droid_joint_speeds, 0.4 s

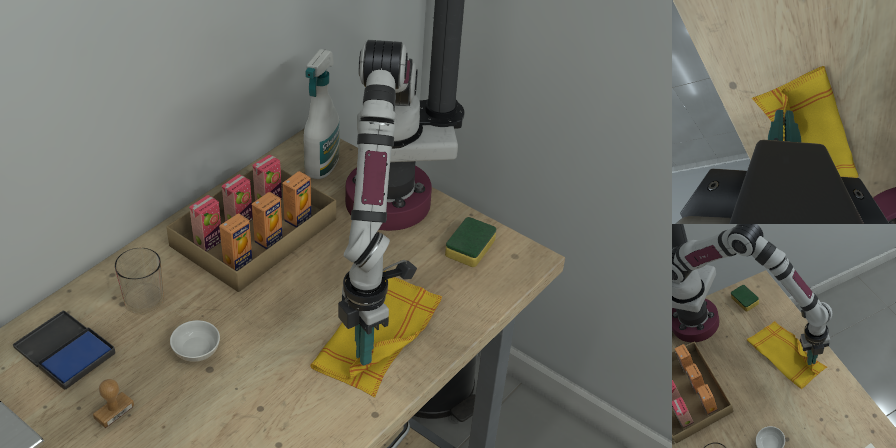R joints 11 46 92 -13 49 40, 436 -84 944, -1 0 -100, -89 -45 1, 2. Camera 1574 -197 2245, -75 4 -66, 6 100 0

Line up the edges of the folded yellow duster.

[-0.07, 0.27, -0.35, -0.03, 0.08, 0.54, 1.00]
